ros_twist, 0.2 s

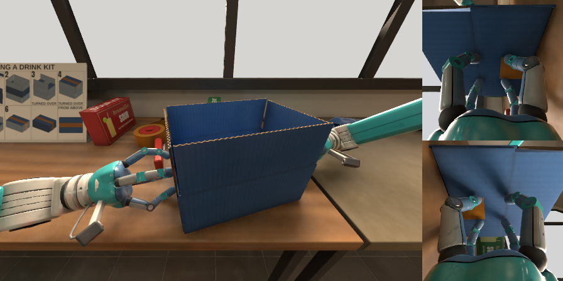R 400 -289 75, -4 100 0, 70 2 71, 53, tips 0 -34 123, 35 0 123, 0 33 123, -34 0 123. L 396 2 74, 4 -100 0, -71 -3 -71, 56, tips 0 34 123, 35 0 123, 0 -35 123, -33 0 123. Base. Head -16 30. Camera 163 -25 278, 83 -24 -50, -27 -96 0

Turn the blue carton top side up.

right_twist: {linear: {x: -0.005, y: -0.019, z: 0.001}, angular: {x: 0.00, y: 0.00, z: 0.00}}
right_gripper: {position: 0.054}
right_thumb: {thumb_x: 0.000, thumb_y: 0.000, thumb_z: 0.000}
right_index: {index_x: -0.009, index_y: 0.000, index_z: -0.001}
right_middle: {middle_x: 0.000, middle_y: 0.007, middle_z: 0.000}
right_ring: {ring_x: 0.000, ring_y: 0.000, ring_z: 0.000}
left_twist: {linear: {x: 0.002, y: 0.020, z: -0.005}, angular: {x: 0.00, y: 0.00, z: 0.00}}
left_gripper: {position: 0.058}
left_thumb: {thumb_x: 0.000, thumb_y: 0.000, thumb_z: 0.000}
left_index: {index_x: -0.006, index_y: 0.000, index_z: -0.003}
left_middle: {middle_x: 0.000, middle_y: 0.000, middle_z: 0.000}
left_ring: {ring_x: 0.000, ring_y: 0.000, ring_z: 0.000}
cmd_vel: {linear: {x: 0.000, y: 0.000}, angular: {z: 0.00}}
head: {pan: 0.00, tilt: 0.00}
